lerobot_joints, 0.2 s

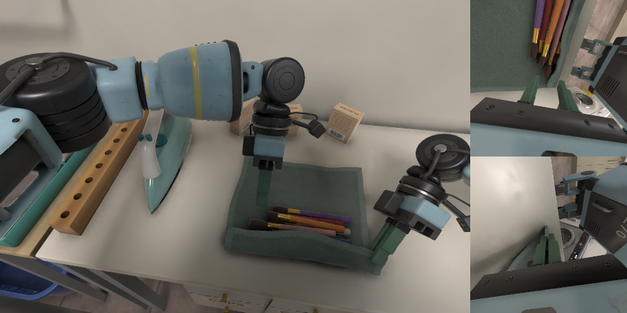R joints 118 51 -112 97 -41 85 -46, 376 -220 850, -67 43 -60, -66 0 75, 3. L joints 119 7 -96 74 121 -97 -23, 444 -4 901, -52 0 -86, -86 0 52, 37. Torso joints 379. Base. Head 9 49. Camera 202 12 1279, 65 10 -75, 15 -99 0
{"right_j1.pos": 118.2, "right_j2.pos": 51.2, "right_j3.pos": -112.3, "right_j4.pos": 96.7, "right_j5.pos": -41.2, "right_j6.pos": 84.8, "right_j7.pos": -45.8, "right_grip.pos": 3, "left_j1.pos": 119.4, "left_j2.pos": 7.3, "left_j3.pos": -96.3, "left_j4.pos": 74.1, "left_j5.pos": 120.7, "left_j6.pos": -96.7, "left_j7.pos": -23.1, "left_grip.pos": 34, "t1.pos": 379.2, "forward.pos": 0.0, "left.pos": 0.0, "turn_left.pos": 0.0, "pan.pos": 8.7, "tilt.pos": 48.6}

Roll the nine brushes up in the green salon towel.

{"right_j1.pos": 118.2, "right_j2.pos": 51.2, "right_j3.pos": -112.3, "right_j4.pos": 96.7, "right_j5.pos": -41.2, "right_j6.pos": 84.8, "right_j7.pos": -45.7, "right_grip.pos": 0, "left_j1.pos": 116.8, "left_j2.pos": 8.1, "left_j3.pos": -95.8, "left_j4.pos": 70.4, "left_j5.pos": 124.0, "left_j6.pos": -101.3, "left_j7.pos": -26.1, "left_grip.pos": 29, "t1.pos": 379.2, "forward.pos": 0.0, "left.pos": 0.0, "turn_left.pos": 0.0, "pan.pos": 8.9, "tilt.pos": 48.6}
